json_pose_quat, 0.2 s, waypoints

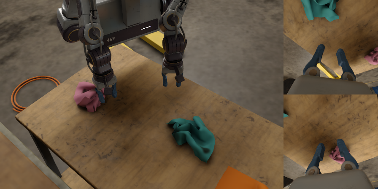R 311 -205 164, 7 0 -100, 6 -100 0, 32. L 360 32 162, 0 0 -100, -52 -86 0, 32. Base. Camera 1017 -397 927, -62 29 -73, 46 89 -4
{"right": {"position": [0.311, -0.205, 0.164], "rotation": [0.000, -0.999, -0.031, -0.034], "gripper": 0.032}, "left": {"position": [0.360, 0.032, 0.162], "rotation": [0.001, -0.964, 0.267, 0.001], "gripper": 0.032}, "base": [0.000, 0.000, 0.000]}

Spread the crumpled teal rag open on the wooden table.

{"right": {"position": [0.331, -0.159, 0.148], "rotation": [0.006, -0.997, -0.048, -0.053]}, "left": {"position": [0.380, 0.047, 0.149], "rotation": [0.001, -0.927, 0.375, 0.001]}}
